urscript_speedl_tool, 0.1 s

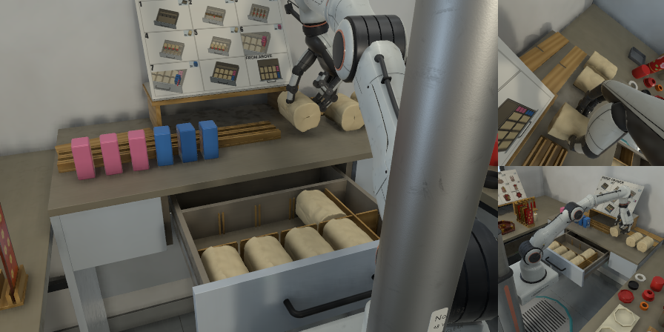R 147 361 1127, -43 90 -9, 85 43 30, 53, tips 21 26 176, 33 100 178, 9 101 178, -14 60 81, -31 59 74. Base. Camera 583, -1 44 90, 100 1 0

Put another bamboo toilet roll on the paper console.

speedl(in_tool([0.015, 0.020, 0.040, 0.00, 0.00, 0.00]), a=5)
rq_move(183)
set_thumb([0.000, 0.000, 0.000])
set_index([0.000, 0.000, 0.000])
set_middle([0.000, 0.000, 0.000])
set_ring([0.000, 0.000, 0.000])
set_little([0.000, 0.000, 0.000])
set_base([0.000, 0.000, 0.00])
